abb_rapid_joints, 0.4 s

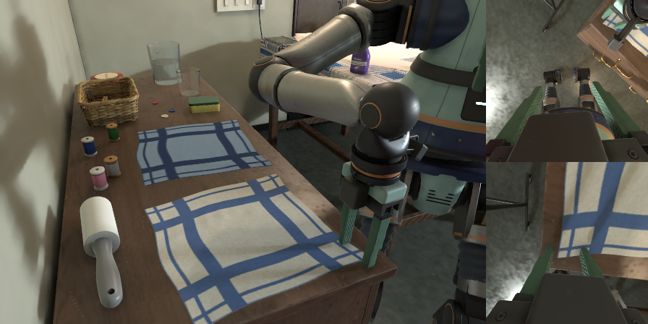R joints 67 35 -68 93 -108 100 -86, 465 -175 16, -2 -1 -100, -65 -76 3, 42. L joints 127 10 -95 93 -54 90 -98, 344 -18 257, 0 0 -100, 0 -100 0, 80. Torso joints 331. Camera 900 -176 398, -80 -35 -50, -40 92 -1
T_ROB_R: MoveAbsJ [67.2,35.0,-68.2,93.0,-107.8,100.2,-86.1], vmax, fine, tool0;
T_ROB_R: g_MoveTo 42.0;
T_ROB_L: MoveAbsJ [126.8,9.5,-94.8,92.6,-53.8,90.2,-98.4], vmax, fine, tool0;
T_ROB_L: g_MoveTo 80.0;
Set_torso [330.8];

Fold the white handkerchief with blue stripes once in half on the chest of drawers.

T_ROB_R: MoveAbsJ [66.5,35.0,-68.6,92.7,-108.4,99.3,-86.5], vmax, fine, tool0;
T_ROB_L: MoveAbsJ [126.7,9.5,-94.9,92.4,-53.8,90.3,-98.5], vmax, fine, tool0;
